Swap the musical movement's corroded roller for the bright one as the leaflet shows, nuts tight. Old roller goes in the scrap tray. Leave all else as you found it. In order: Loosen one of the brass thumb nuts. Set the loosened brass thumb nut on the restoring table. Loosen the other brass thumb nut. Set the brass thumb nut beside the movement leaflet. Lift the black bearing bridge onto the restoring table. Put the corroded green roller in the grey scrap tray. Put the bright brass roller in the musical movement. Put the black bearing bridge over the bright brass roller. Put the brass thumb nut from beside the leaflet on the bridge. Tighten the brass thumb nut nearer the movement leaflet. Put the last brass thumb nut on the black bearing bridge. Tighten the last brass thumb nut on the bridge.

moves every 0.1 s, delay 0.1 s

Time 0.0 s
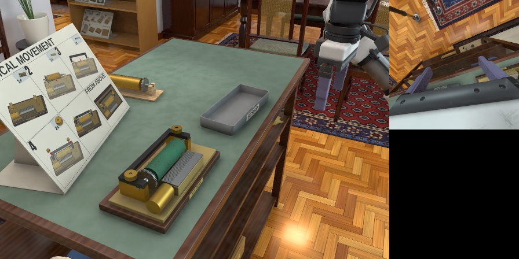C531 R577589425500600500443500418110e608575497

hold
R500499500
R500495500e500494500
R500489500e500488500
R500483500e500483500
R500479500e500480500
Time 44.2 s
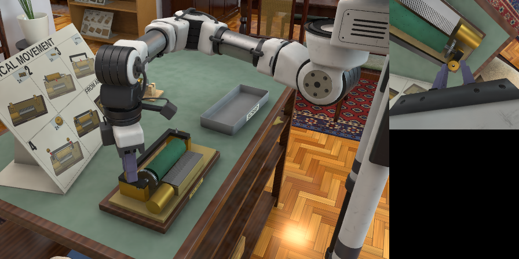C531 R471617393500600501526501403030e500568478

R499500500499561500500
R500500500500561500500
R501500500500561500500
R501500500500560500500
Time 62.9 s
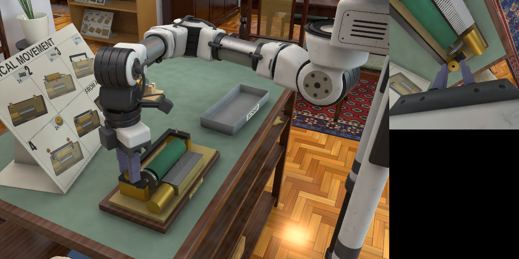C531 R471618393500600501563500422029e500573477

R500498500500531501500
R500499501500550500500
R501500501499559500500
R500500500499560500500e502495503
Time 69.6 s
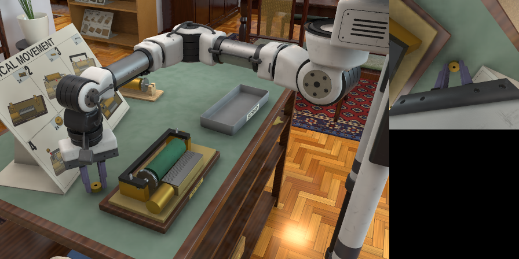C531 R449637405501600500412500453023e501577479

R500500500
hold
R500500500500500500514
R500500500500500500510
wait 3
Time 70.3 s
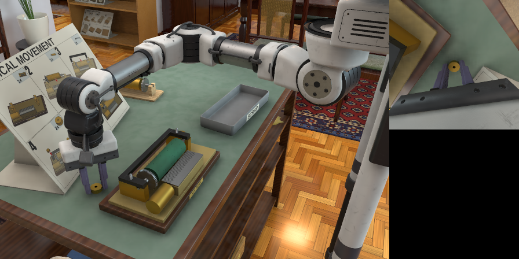C531 R449638405500600500412500453033e501577479

hold
hold
hold
hold
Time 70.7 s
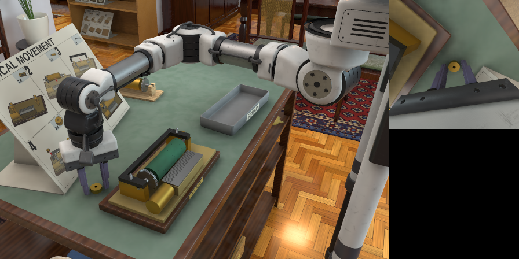C531 R449638405500600500412500453033e501577479

hold
R500490500
R501477500
R503463500500502500500
R507454502500506500500
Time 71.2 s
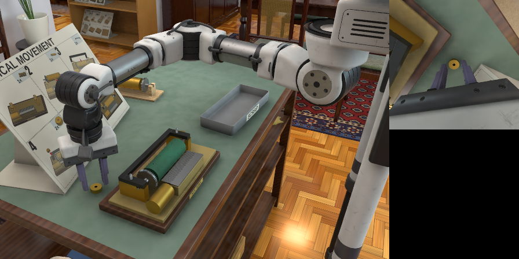C531 R449635405500600500412500453033e501575479

R513453505500513500500
R521459509500521500500
R531472513500531500500
R539484515500537499500
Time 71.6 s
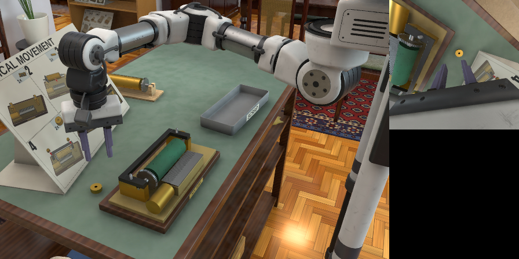C531 R455614407500600500404499471033e504565482

R541493515500538499500
R538498514500536499500e524494523
R530500511500529499500
R521501508500520499500
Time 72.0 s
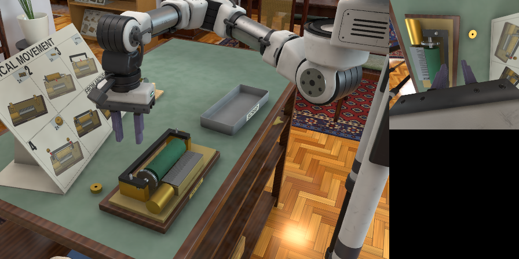C531 R471609413499600500403499524033e515559492

R510501504500510500500
R503501501500503500500
hold
hold
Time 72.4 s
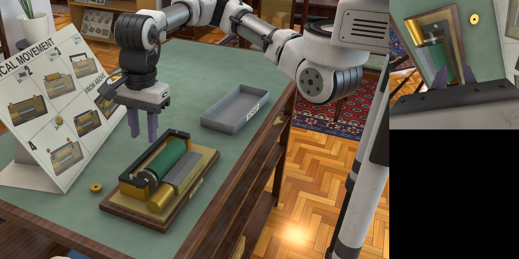C531 R477610415499600500409500542033e519558495

R500510500500500500485
R501520499
R500524499
R499523500
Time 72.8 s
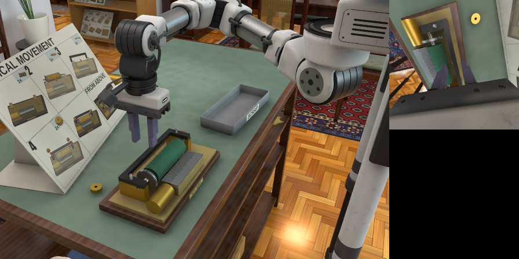C531 R477614415500600500409500542025e518560495

R499518500
R500512500
R500506500
R500502500
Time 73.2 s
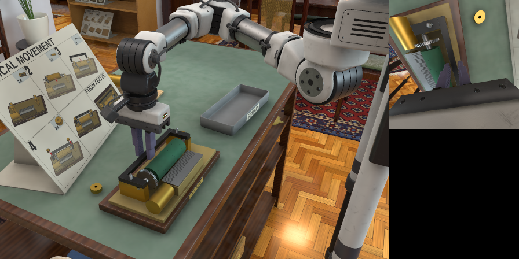C531 R477622415500600500409500542018e517564496

hold
hold
R500500500500500500481
hold
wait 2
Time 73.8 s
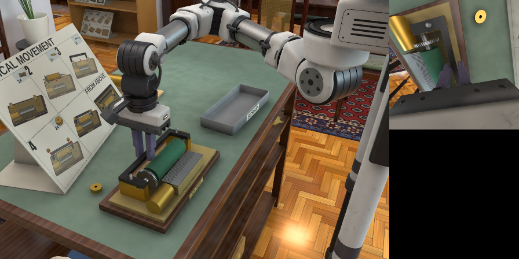C531 R477622415500600500409500542016e517564496

hold
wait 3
R500495500
R500491500
R500488500
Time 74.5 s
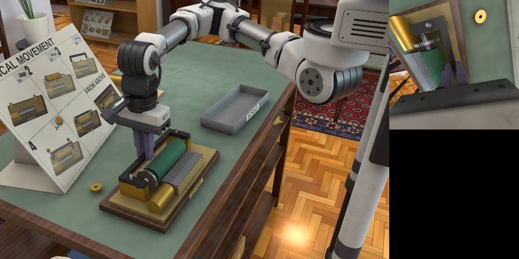C531 R477622415500600500409500542011e518564496

R499487500
R497483502500500499500
R495482506
R487485516
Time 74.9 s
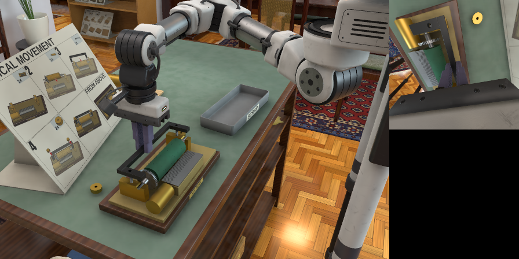C531 R476617415500600499409500542011e518561495

R478491526
R471497534
R468503537
R470513536
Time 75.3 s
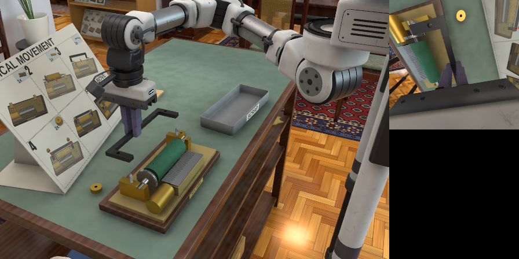C531 R468612425501600499409501542011e521561498

R474525530
R482538520
R490546510
R497541503
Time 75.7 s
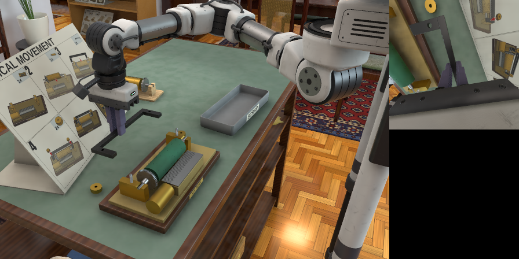C531 R457620437501600499409501542011e522567500

R500531500
R501520499e500513501
R501513499
R501506499
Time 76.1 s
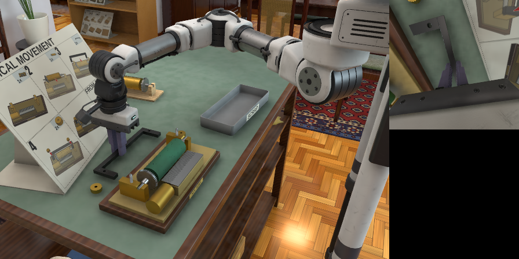C531 R456637439500600500409500542011e522574500

hold
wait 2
R500500500500500500535
hold
hold
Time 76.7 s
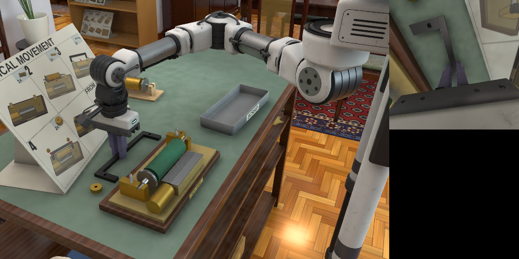C531 R456639438500600500409500542011e522575500

hold
hold
hold
hold
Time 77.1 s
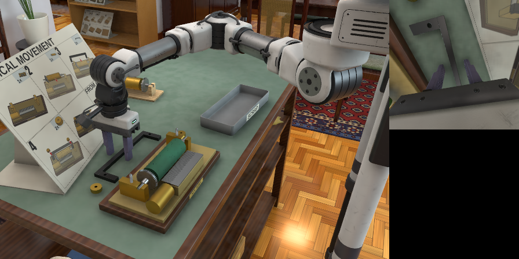C531 R456639438500600500409500542046e522575500

hold
R500487500
R501473500
R504458498
R508450494
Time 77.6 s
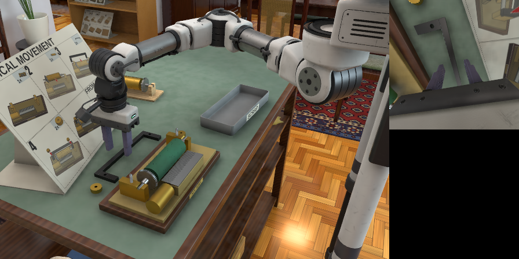C531 R456633438500600500409500542046e522573500

R517451483
R527460472
R535475464
R540489459
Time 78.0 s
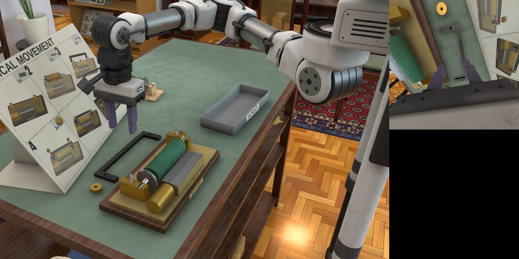C531 R463613431500600500409500542046e523562499

R540497459
R537499462e488496489
R529500470
R520500479
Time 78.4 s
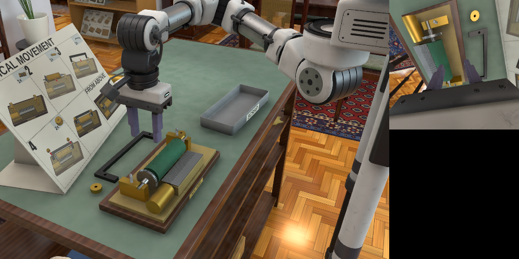C531 R480610415500600500409500542046e519558496

R510500489
hold
hold
hold
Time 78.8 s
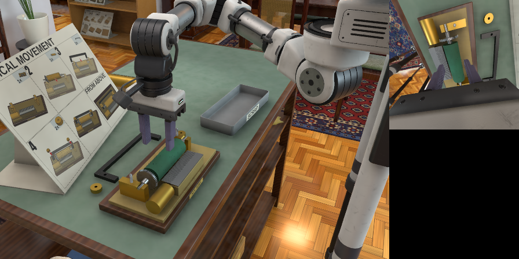C531 R485610409500600500409500542046e517557493

R502508503500500500510
R504516506
R504520506
R503519504
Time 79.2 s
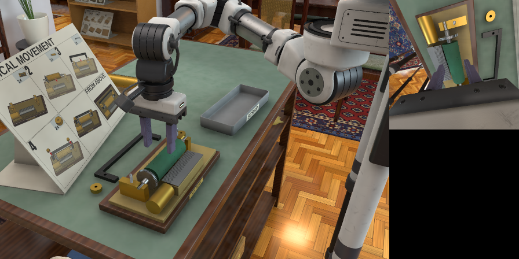C531 R486613410500600500409500542046e518558495

R502518502
R501517501
R500514500
R499510500
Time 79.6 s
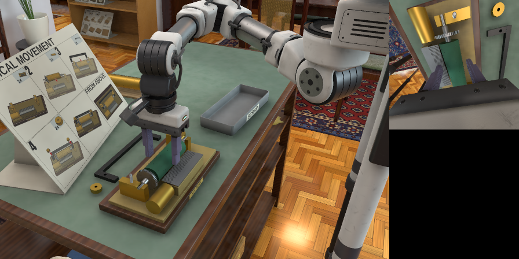C531 R487621411500600500409500542056e518562496

R500505500
hold
hold
hold
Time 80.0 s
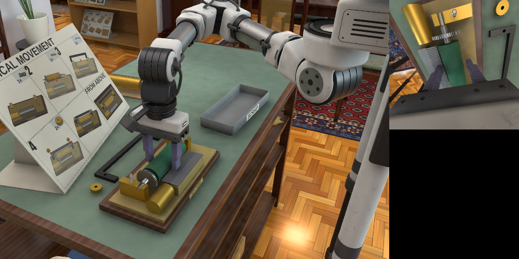C531 R487624411500600500409500542056e518563496

R500500500500500500460
R500500500500500500460
R500500500500500500460
hold
R500500500500500500460
R500500500500500500490
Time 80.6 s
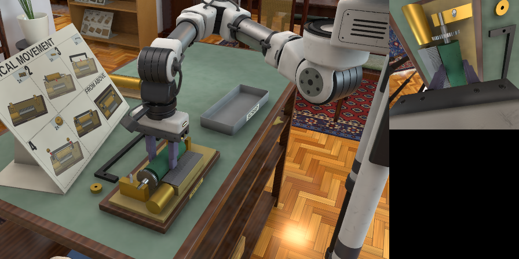C531 R487624411500600500409500542040e518563496

R500500500500500500490
R500500500500500500490
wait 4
R500495500
R500489500
R500480500
R500472500
R499471500
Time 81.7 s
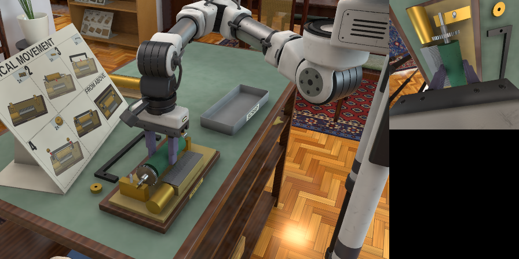C531 R487620411500600500409500542040e519561496

R500476500
R500486500
R500494500
hold
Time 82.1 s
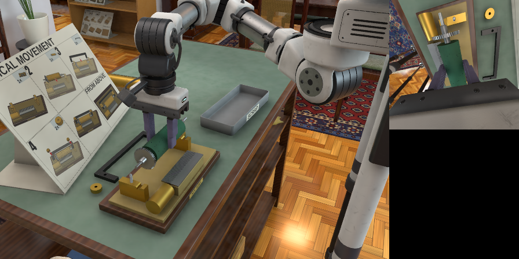C531 R487610411500600500409500542040e520556495

hold
R506500511
R512499523500501500500
R520498536500502500500
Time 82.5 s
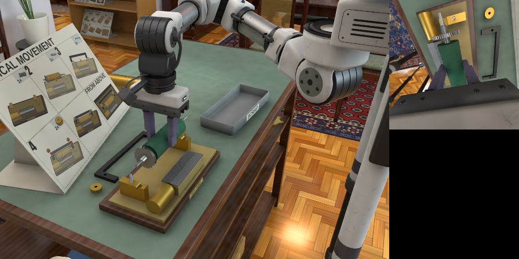C531 R487610413500600500409500542040e521556497

R526499544e548512532
R528500549500502500500
R528499552
R530498553500502499500
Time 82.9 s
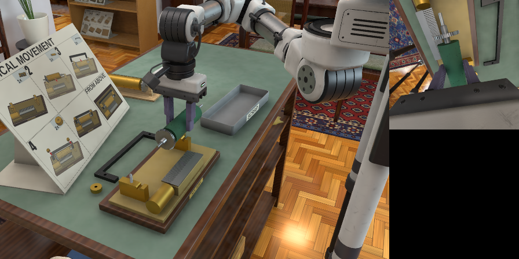C531 R497610430499600499410500544040e541561509

R531498553501502499500
R531499552501502500500e579500508
R531500551501502500500e581499502
R532500551500502499500e579496493
